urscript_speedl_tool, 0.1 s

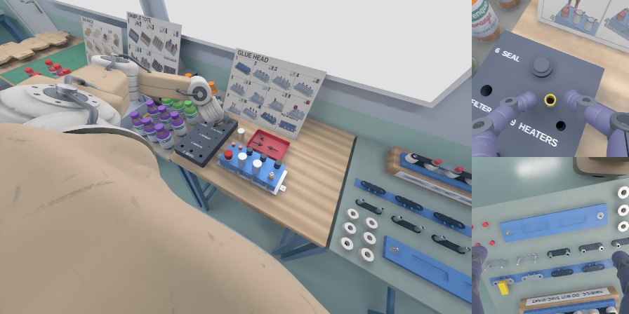R 614 303 -60, 0 100 0, -72 0 70, 126, tips 0 -74 146, 0 74 147. L -68 548 581, 6 79 60, 100 -1 -9, 28, tips 0 23 146, 0 -22 147. Base. Head 44 55. Camera 579, 0 82 57, 100 0 0

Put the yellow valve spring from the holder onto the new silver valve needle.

speedl(in_tool([0.000, 0.000, 0.000, 0.00, 0.00, 0.00]), a=5) # right
rq_move(0) # right
set_thumb([0.000, 0.000, 0.000]) # right
set_index([0.000, 0.000, 0.000]) # right
speedl(in_tool([0.006, 0.003, -0.004, 0.36, -0.21, -0.51]), a=5) # left
rq_move(198) # left
set_thumb([0.000, 0.000, 0.000]) # left
set_index([0.000, 0.000, 0.000]) # left
set_base([0.000, 0.000, 0.00])
set_head([0.00, 0.00])
